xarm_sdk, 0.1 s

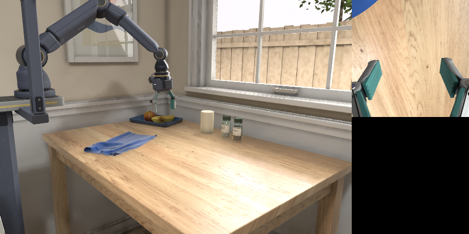R 569 -151 164, 6 -1 -100, 99 -8 6, 80. Camera -161 -1115 381, 62 76 -20, 77 -63 0
arm.set_servo_cartesian([568.9, -150.6, 164.2, 176.3, 0.2, 85.2])
arm.set_gripper_position(711)

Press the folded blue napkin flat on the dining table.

finish()
